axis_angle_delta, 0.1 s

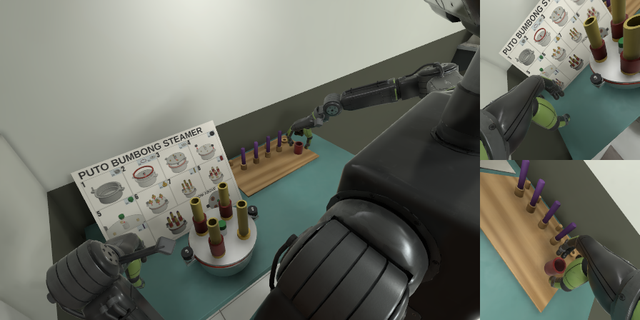R 505 -367 871, -1 0 -100, 95 31 -1, 49, tips 15 15 124, 23 79 125, 7 79 125, -10 40 66, -21 39 60. L 369 368 973, 0 0 -100, -93 36 0, 41, tips 15 -19 124, 23 -75 125, 6 -75 125, -10 -40 66, -22 -39 60. Base. Camera 11 356 1470, 61 -49 -62, -66 -75 -6

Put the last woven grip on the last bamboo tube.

right position: 0.0 0.0 0.0; gripper: 2.6; thumb: 0.0 1.2 0.0; index: 0.0 -1.2 0.0; middle: 0.0 -1.2 0.0; ring: 0.0 0.0 0.0; little: 0.0 0.0 0.0
left position: 0.0 0.0 0.0; gripper: 4.1; thumb: 0.0 0.0 0.0; index: 0.0 0.1 0.0; middle: 0.0 0.0 0.0; ring: 0.0 0.0 0.0; little: 0.0 0.1 0.0
base: 0.0 0.0 0.0
